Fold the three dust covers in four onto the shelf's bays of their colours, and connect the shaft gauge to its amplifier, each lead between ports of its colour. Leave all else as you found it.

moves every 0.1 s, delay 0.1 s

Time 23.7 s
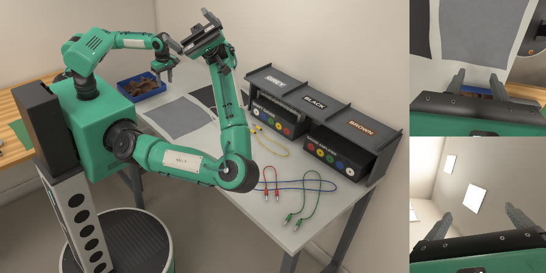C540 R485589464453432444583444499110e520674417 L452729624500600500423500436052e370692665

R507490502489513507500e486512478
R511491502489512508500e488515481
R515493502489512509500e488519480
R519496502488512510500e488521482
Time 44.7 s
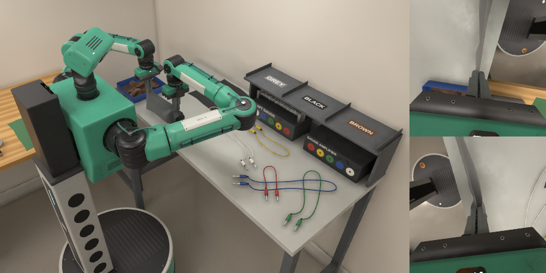C540 R468731573500600500577500564002e533689508 L434732612500600500423500436002e360692666

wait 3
R502501501500500501500 L502501501500500501500
R505503503499500501500 L505503503499500501500
R510507506498500502500 L509506507498500502500
R513509508498500503500 L512508509498500503500
R515510510498500503500 L513510510498500503500
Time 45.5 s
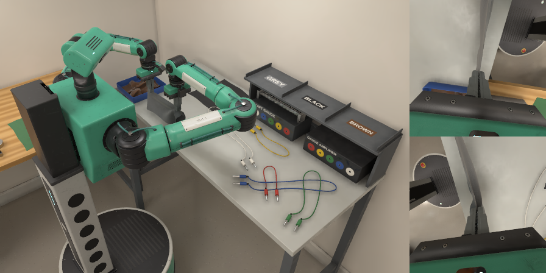C540 R469732575499600498577502564002e533691508 L436733614499600498423498436002e361693666

R515511510498500503500 L514510511498500503500
R514512510497500503500 L514511511498500504500
R514513510497500504500 L514512511497500504500
R514514509496500504500 L513513510497500505500
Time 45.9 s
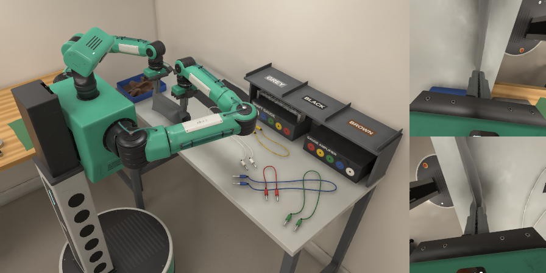C540 R476737580493600495577508563002e534695507 L442738618494600494423492437002e366696666

R513515509496500505500 L512514510496500505500
R513515508496500505500e499508503 L512515509496500505500
R513515508496500505500 L512514509496500505500
R513514509496500504500 L512514509497500505500e514505498
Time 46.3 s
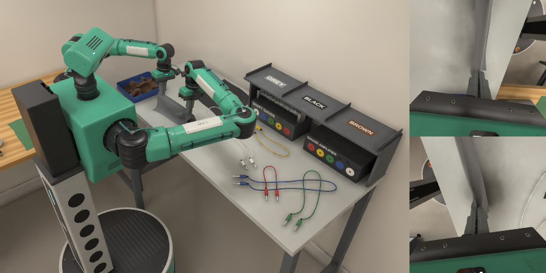C540 R481743584486598489576518563002e533700508 L448744623487598488424482437002e370700665

R513515509496500504500 L512514510497500505500
R512515508496500505500 L512514510497500505500
R512516508496500505500 L512515510496500505500
R513515508496500504500 L512514509496500505500
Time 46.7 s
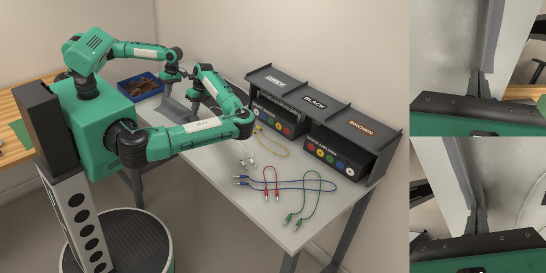C540 R486749588479596483574527561002e532704511 L453750627480596483426473438002e376702664

R513515509496500504500 L512514509496500505500
R513514509497500505500 L512513510497501505500
R513514509497500505500 L512513510497501504500
R514512509497500503500 L513512510497500504500
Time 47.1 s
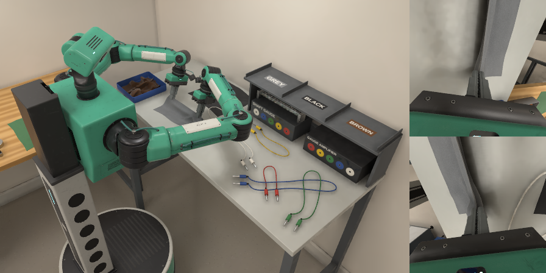C540 R491755593472593477572536560002e530708514 L459756632473593477428464441002e382706663

R513511508497500502500 L512510510498500503500
R510508506498500502500 L509507507499500502500
R507505504 L506504505499500502500
R504502501 L502502502500500501500
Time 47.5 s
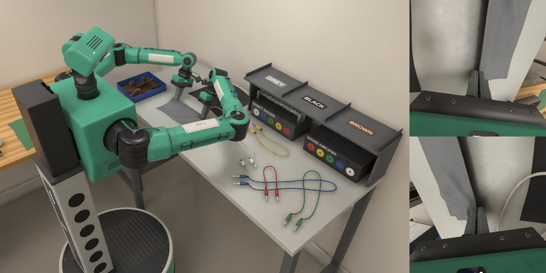C540 R497760597468591474570542558002e528711518 L464761636469591473430459442002e388708661

hold
hold
R500499498499500500500 L499499500
hold
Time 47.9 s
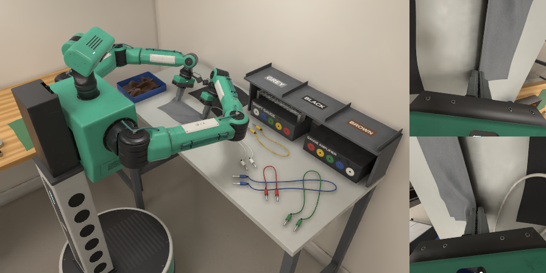C540 R497760598467591474570542558002e528711519 L464761636468591473430458442002e389709660

hold
R500499499500500500522 L499499500500500500522
hold
L499498499
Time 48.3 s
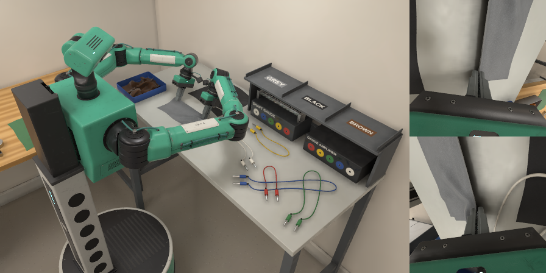C540 R497760598467590473570543558006e528712519 L464761637468591473430458442010e389709660

R500499499
hold
L500499499
hold
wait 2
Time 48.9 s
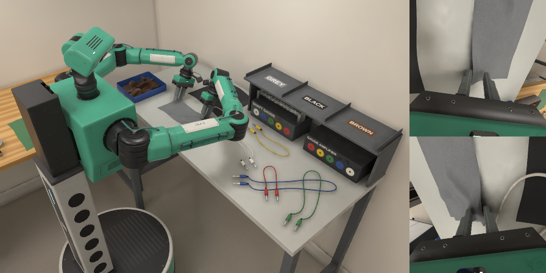C540 R498760598467590473570543558024e528711519 L464761637468591473430458442024e389709660

R501497500 L501498500e506493499
R503496501 L503496501e506490499
R505492503501500499500 L505491503501500499500e506491499
R507488505502500498503 L506488505502500498504e505493499
R508481506504500495500e500485503 L507481506504500496500
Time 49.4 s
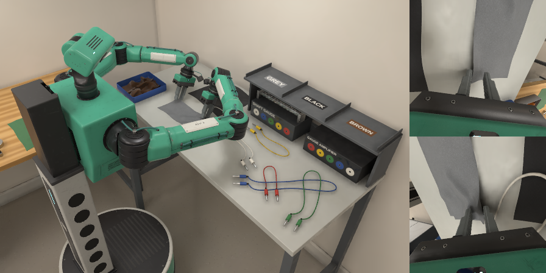C540 R499759599468591473570542558024e527711520 L466760638468591473430458442024e390706660

R507476505506501492505 L507476505506500493500
R503475504506503491500 L504474504507500491500
R500478503505506492500 L500477504506500492504
R496484504503510494500 L496482505505500494500
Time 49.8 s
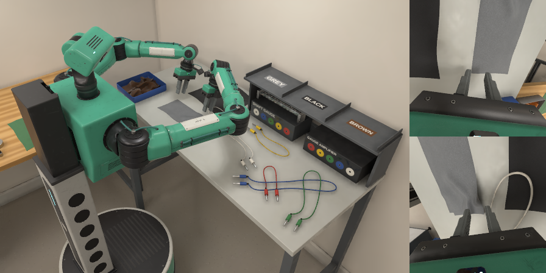C540 R502750601476595480575531559030e528704519 L468751640477595480427469439028e389700661

R492489504501513495504 L492486504503500496500
R488492503500515496500 L489489504502500498500
R487493502500516497500 L488490504502500498503
R487493502500517497500 L488490504502500498500
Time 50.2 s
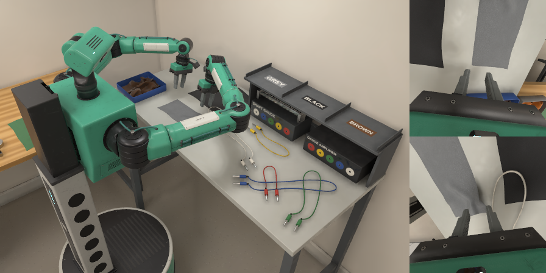C540 R499745603481597487586523545034e529700518 L466745642483597485425477438032e383697663

R488493502499517497503e499493503 L488490503502500498500
R487493502499517497500 L488490503502500498500
R488493502500517497500 L489490503502500498504
R488494502500517497500 L489490503502500498500
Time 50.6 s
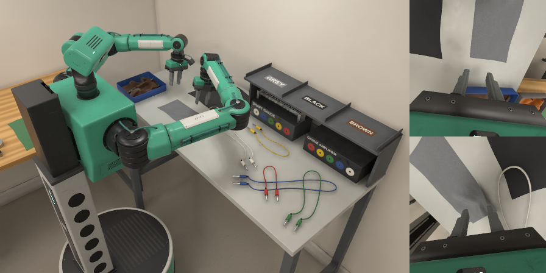C540 R494742604483598491596519522037e529698519 L461741644486598488424482437035e377695664

R488494502499517497503 L489490503502500498500
R488494502499517497500 L488490504502500498500
R488493501500516497500 L488491504502500498503
R488493501500516497500 L488490504502500498500
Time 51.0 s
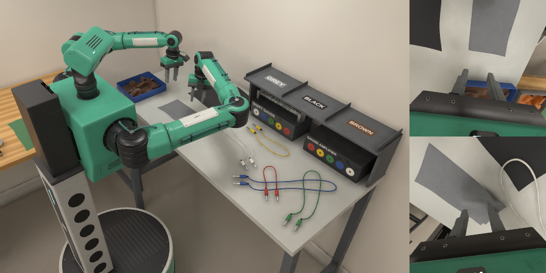C540 R488740605485599495599514498040e528696520 L456737646489599491424486437039e371694665

R488493501499517497503e497491504 L489490503502500498500
R488494502499517497500 L488490503501500498500
R488493502500516497500 L489490503501500498503
R488493501500516497500 L489490503502500498500
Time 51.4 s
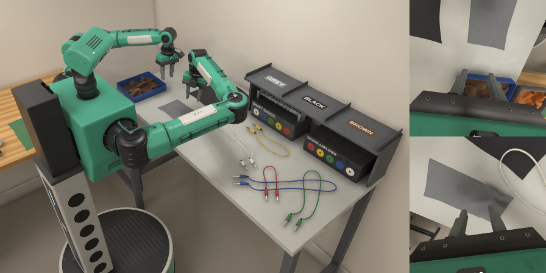C540 R484738606489599497596510473043e527692522 L451734648492599493423490437042e365693666

R489493501499517497503 L489490503502500498500
R489493501499517497500 L488490503502500498500
R488493502500517497500 L488490503502500498503
R488494501500517497500 L489490503502500498500
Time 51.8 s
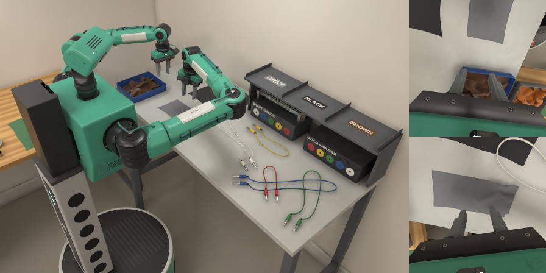C540 R479735608493600499587506451046e525689524 L446730650495600496423494436045e359692666

R489494500499516497503 L489490503502500498500
R489493501499515497500 L489490503502500498500
R490493501500514497500e493489508 L490491503502500498500e488495499
R492495500500512498500 L492493502
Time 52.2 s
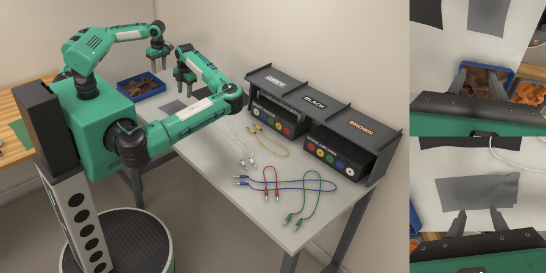C540 R474733608498600500573502431049e522686528 L442726652499600499423498436048e353691665

R495497499500508499500 L495495501501500499503
R498498499 L498497499
hold
hold
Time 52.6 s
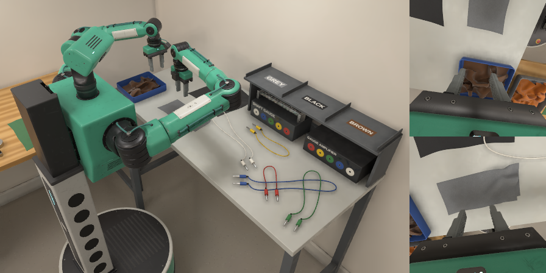C540 R472732609500600500564500423049e521683529 L439724653500600500423500436051e349690665

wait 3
R500505499500500499503
R501512498500499499505
R501523498500498500500
R503531498500498500503
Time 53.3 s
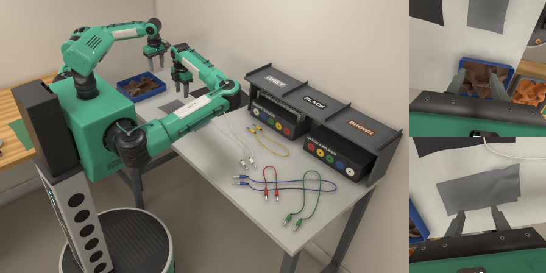C540 R472734609500600500564500423054e521684529 L439724653500600500423500436051e349690665

R503537498500497500500
R503537497500497500500
R502535497500498500500e502519499
R502531498501498500500e500515501
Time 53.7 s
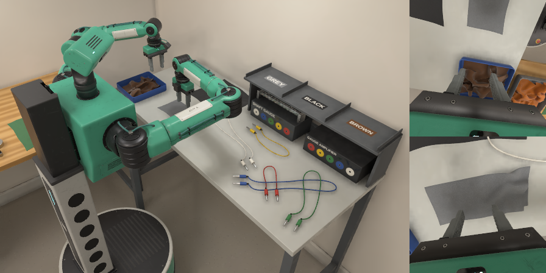C540 R473749609500600499567500426057e522693529 L439724653500600500423500436051e349690665

R501525498e500513501
R501518498500499500503e500511500
R501512498
R500511499
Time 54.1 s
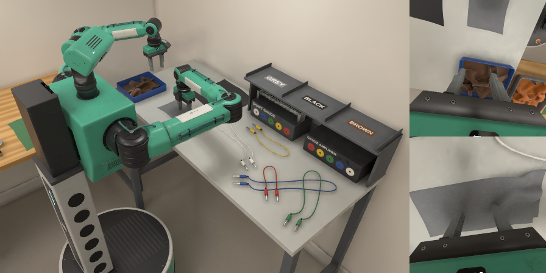C540 R474760608500600500569500427057e523698529 L439724653500600500423500436051e349689665

R500506499
R500504499
R500503499501500500497
R500503499500500500509
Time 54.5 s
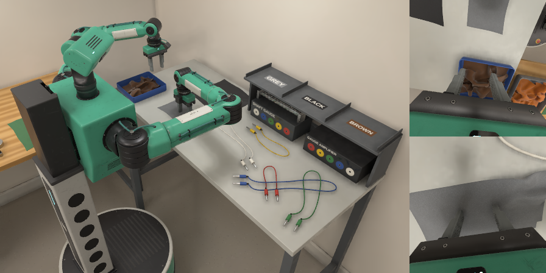C540 R474763609500600500569500427060e522700529 L439724653500600500423500436051e349690665

hold
hold
hold
hold
R500503498500500500493
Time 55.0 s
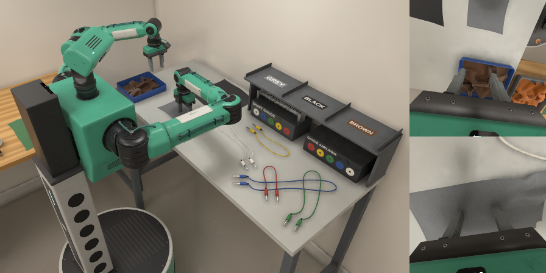C540 R474763609500600500569500427059e522700529 L439724653500600500423500436051e349690665

hold
hold
hold
R500503498500500501492
